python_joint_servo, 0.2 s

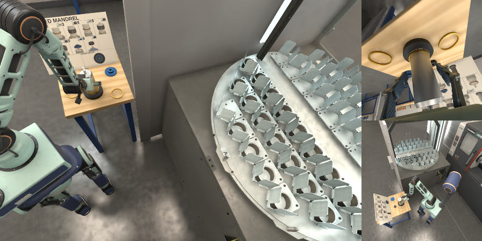R joints 78 42 6 135 -36 -36 -1, 273 -412 98, 53 -38 -76, 60 80 2, 90. Torso joints 439. Base. Camera -497 -198 1032, 24 -41 -88, -70 -70 14
arm.servo_j([1.367, 0.737, 0.105, 2.356, -0.628, -0.627, -0.016])
arm.gripper.move(0.090)
torso.move(0.439)
base.move(0.000, 0.000, 0.000)

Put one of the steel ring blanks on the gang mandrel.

arm.servo_j([1.430, 0.545, 0.241, 2.339, -0.722, -0.304, 0.218])
